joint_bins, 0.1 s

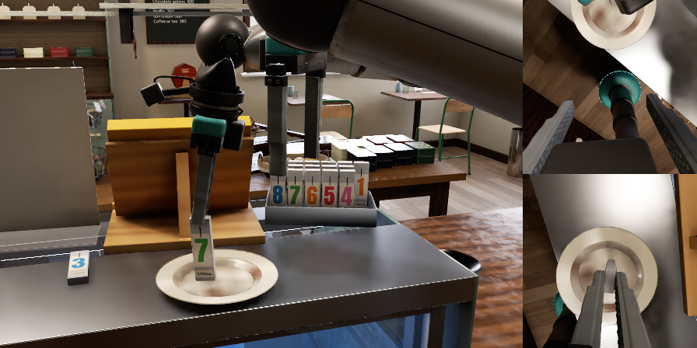R joints 96 1 -91 49 -89 85 23, 543 40 106, 15 7 -99, 42 -91 0, 11. L joints 111 27 -90 93 -70 98 -112, 396 49 206, 0 0 -100, 0 -100 0, 80. Torso joints 533. Camera 128 611 360, 47 -84 -27, -87 -49 0

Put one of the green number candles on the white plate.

127 128 127 128 127 127 128 1 128 128 128 127 128 128 128 255 128
